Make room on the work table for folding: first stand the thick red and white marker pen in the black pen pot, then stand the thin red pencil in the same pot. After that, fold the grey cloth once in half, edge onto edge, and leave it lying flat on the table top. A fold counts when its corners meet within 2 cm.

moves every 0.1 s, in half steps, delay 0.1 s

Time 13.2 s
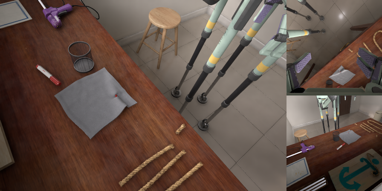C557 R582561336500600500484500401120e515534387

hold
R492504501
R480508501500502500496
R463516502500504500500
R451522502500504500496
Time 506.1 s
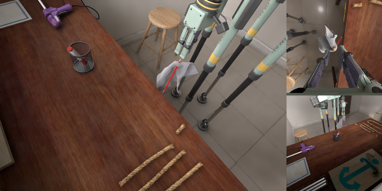C557 R547598360489599492422487439022e493543431

R500498500500500500500
hold
hold
hold
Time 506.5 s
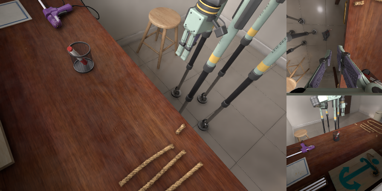C557 R548599360489599492422486439016e493543431

hold
R500500500
hold
hold
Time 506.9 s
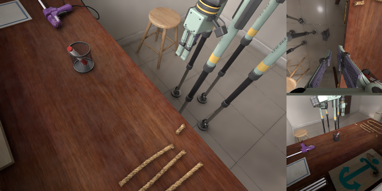C557 R548599360489599492422487439016e493543431

hold
hold
R500506500500502498500e495514495
R502516502500506498500e489530490
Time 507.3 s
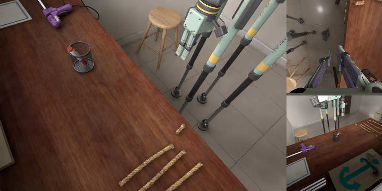C557 R548599360489599492422487439016e493544431

R504528503501510496500e486546484
R507538505503514496500e483562479
R511548506503516494500e484576473
R517554507503518494500e485590469
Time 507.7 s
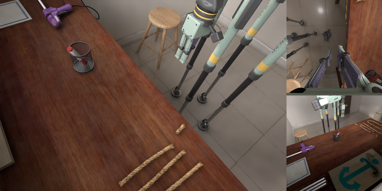C557 R549606361492599494416490446016e489557426

R521556507503520494500e489600466
R527558508503522494500e495604465
R533556511503520494500e503600468
R535552511503518494500e511592469
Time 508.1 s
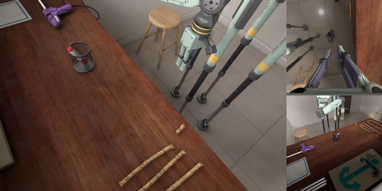C557 R554618362496600497409495460016e488580419

R535544509503516494500e515582472
R531536509503514494500e516570476
R523526508503510496500e513550484
R516518504500508498500e510534489
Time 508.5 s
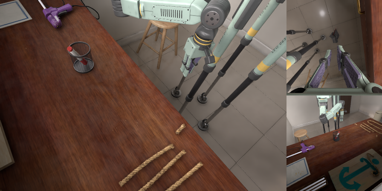C557 R561627364500600500405500470016e491595414

R508508501500504500500
hold
hold
hold
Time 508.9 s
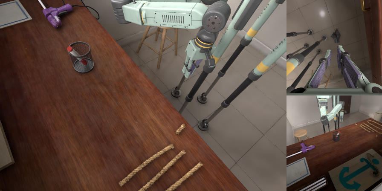C557 R562629365500600500404500473016e492597413

R500504500
R497520495500502498500
R494546489500504498500e507538517
R492574487500508498500e512560524
R492598489500508498500e517572533
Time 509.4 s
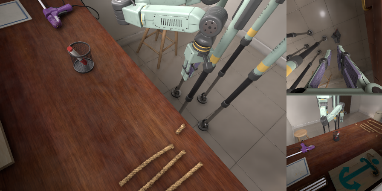C557 R562636363501600501403501475016e493604417

R497618491500506500500e526582540
R505626497500504500500e534584542
R513620506500502502500e536582542
R521608511e539574536
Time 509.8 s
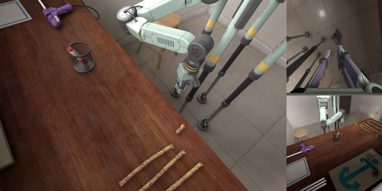C557 R562662362502600502402502479016e500622425

R522586512497498504500e536558530
R519558509e525540520
R511532506498498502500
hold
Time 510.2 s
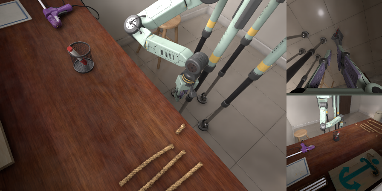C557 R566679364500600501402500478016e505631430

R502500500
hold
R500500500
R500502500
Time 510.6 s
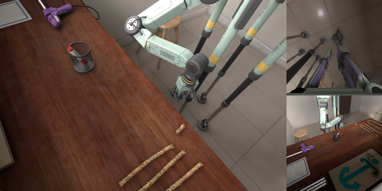C557 R566679364500600500403500478016e505631430

R501512494500502498500
R500534484501506496500
R502564474501512496500
R503592468501514496500
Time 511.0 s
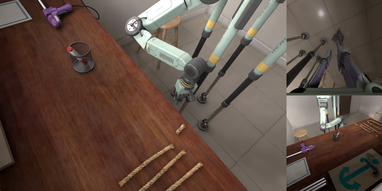C557 R566687361502600501402502482016e507633429

R501616468501516496500
R496632473498516498500
R495640483498516500500e536538506
R493636493497512504500
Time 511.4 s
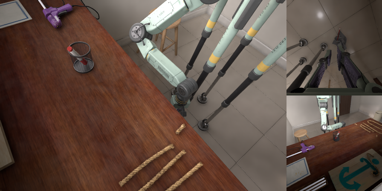C557 R566715355504600502400504494016e514640429

R491626503497508506500
R493600509497504504500
R495574509497502504500
R495540505
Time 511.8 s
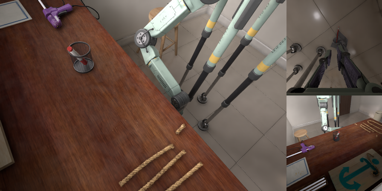C557 R564737357501600501400501498016e519645428

R499514504
hold
hold
hold
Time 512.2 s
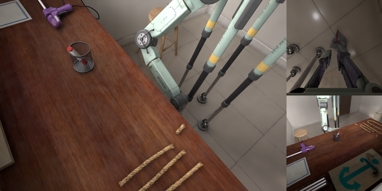C557 R564739357500600500400500498016e520645429

hold
R500506500
R500516500e504518503
R500526500e502532502
R500534500e500540502
R498542500e500540500
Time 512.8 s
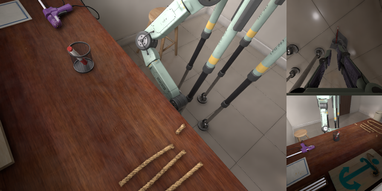C557 R564744357500600500400500498016e520651429

R500552500e504544499
R500550500e502542498
R500542500e500542498
R500540500e498542500
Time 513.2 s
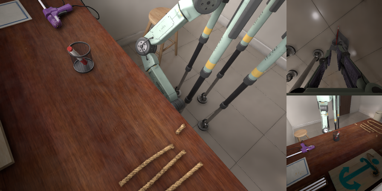C557 R564754357500600500400500498016e520661429

R500542500e500542500
R500542500e500542500
R500540500e500540500
R500540500e500542500
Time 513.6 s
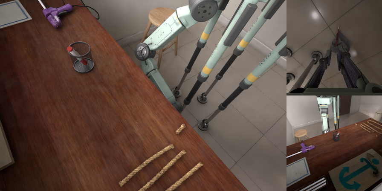C557 R564763357500600500400500498016e520670429

R500542500e500542500
R500542500e500542500
R500542500e500542500
R500540500e500542500
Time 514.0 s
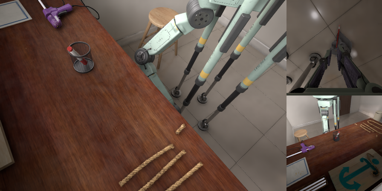C557 R564773357500600500400500498016e520679429

R500542500e500542500
R500540500e500542500
R500540500e500542500
R500542500e500542500
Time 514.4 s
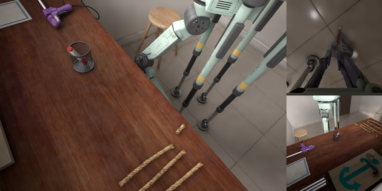C557 R564781357500600500400500498016e520688429

R500542500e500542498
R500540500e500540498
R500538500e500540500
R500530500e498538502
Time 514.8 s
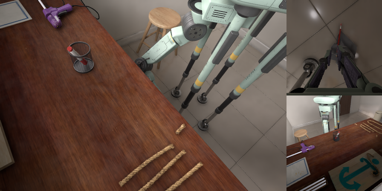C557 R564791357500600500400500498016e520697429

R500520500e496528501
hold
hold
hold
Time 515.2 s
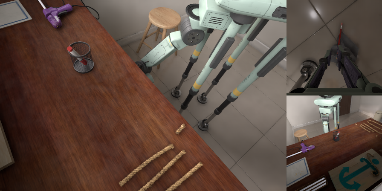C557 R564794357500600500400500498016e520700429

hold
hold
R498504498500502500505
R497510493
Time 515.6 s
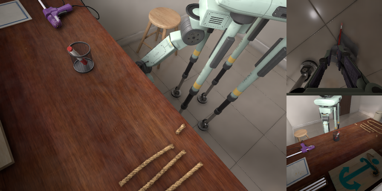C557 R564794357500600500400500499017e520701429

R495514491498502500500
R494516489498504500505
R490520486498506500500
R490524484498504500506
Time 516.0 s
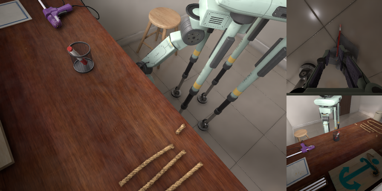C557 R563798354500600499400500501026e522702428

R490524484496504501500
R492522485496506501506
R492522485496506499500
R490524484496504499505
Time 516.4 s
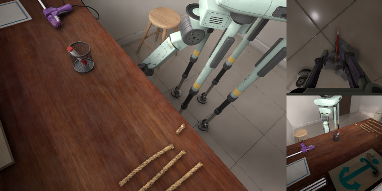C557 R561803351500600497400500505036e524704426

R492522487498504500500
R494518487498504500500
R495512491
R495508493498502502500
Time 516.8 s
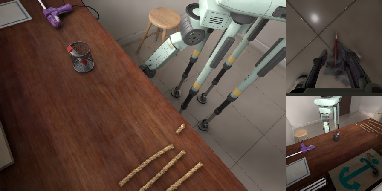C557 R559807348500600496400501508039e526705425

R497504495
R500502498500500500504
hold
hold
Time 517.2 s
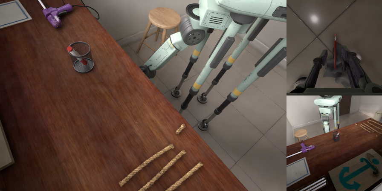C557 R559808348500600495400500508042e527705424

hold
R500500500500500500497
hold
hold
hold
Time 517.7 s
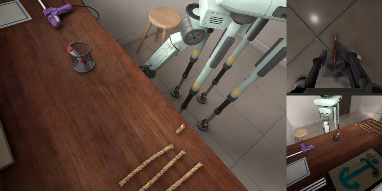C557 R559807348500600495400500508040e527705424

R500504500
R500506500500500500497
R498510500502500500507
R498514500502500500497
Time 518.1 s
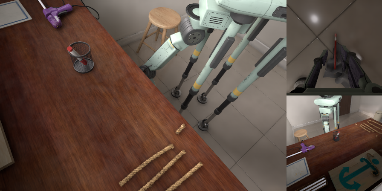C557 R559809348500600496400500508037e527705424

R498518500504500501500
R498520500504500501494
R498518500504500499500
R500516500502500498493
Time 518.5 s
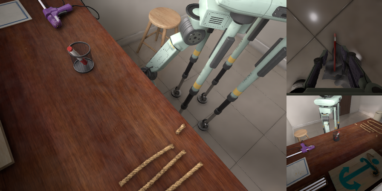C557 R558813348500600499400500508037e529706421

R500512500502500500500
R500508500
hold
hold
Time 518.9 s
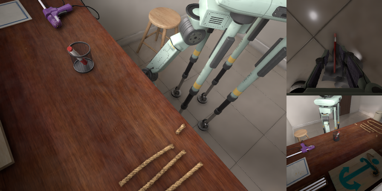C557 R559815348500600500400500508030e530707420

hold
R498502498500500500496
R498506498
R501510496500500500493
R501510496
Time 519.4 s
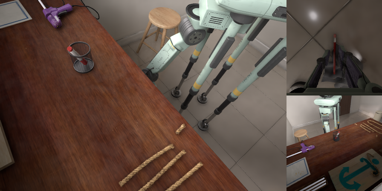C557 R558816347500600500400500508023e531707419

R499510496500500500495
R499510496
R501510496
R499510496
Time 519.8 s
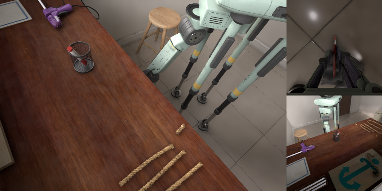C557 R558818346500600500400500508018e533707418

R499510496
R500508498
R500504498
R500504498
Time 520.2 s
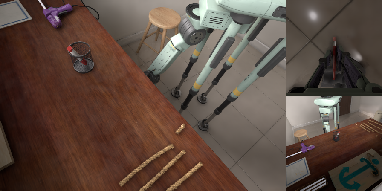C557 R558820346500600500400500508018e534708416

R500504500
R500504500
R500504500
R500506500
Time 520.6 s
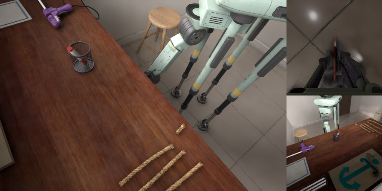C557 R558821345500600500400500508018e534708416

hold
R500504502
R500500500
hold
hold
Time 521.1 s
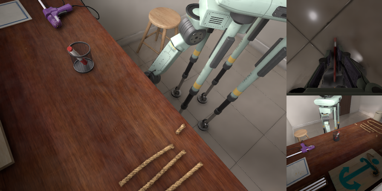C557 R558821345500600500400500508018e534708416

hold
hold
hold
R498500502
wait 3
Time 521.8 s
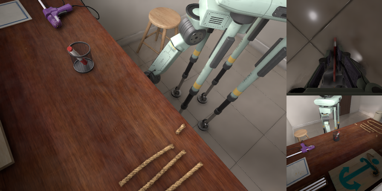C557 R558821346500600500400500508018e534708416

R498500500500500500482
hold
hold
hold
hold
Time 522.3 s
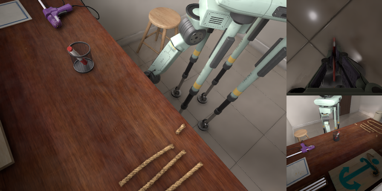C557 R558821346500600500400500508007e534708416

hold
hold
hold
R502496500
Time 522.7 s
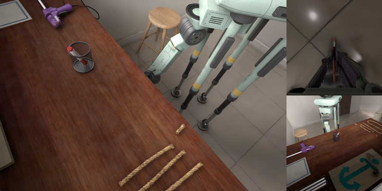C557 R558821346500600500400500508006e534708416

R502492502
R502486502
R502482502
R502478502502498500500
